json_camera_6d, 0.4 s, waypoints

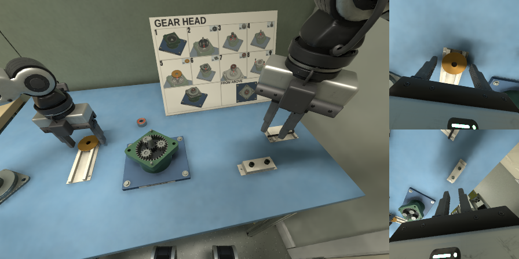R 154 -3 301, 0 66 75, 86 39 -34, 22. L -319 35 465, 0 66 75, 99 -12 11, 78. Base. Camera 394, 0 -66 -75
{"right": {"position": [0.154, -0.003, 0.301], "rotation": [0.511, -0.644, 0.569, 0.860, 0.385, -0.335], "gripper": 0.022}, "left": {"position": [-0.319, 0.035, 0.465], "rotation": [-0.159, -0.740, 0.653, 0.987, -0.119, 0.105], "gripper": 0.078}, "base": [0.000, 0.000, 0.000]}

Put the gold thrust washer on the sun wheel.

{"right": {"position": [0.154, -0.002, 0.301], "rotation": [0.511, -0.643, 0.571, 0.860, 0.385, -0.335], "gripper": 0.022}, "left": {"position": [-0.318, 0.035, 0.465], "rotation": [-0.159, -0.741, 0.653, 0.987, -0.119, 0.105], "gripper": 0.047}, "base": [0.000, 0.000, 0.000]}
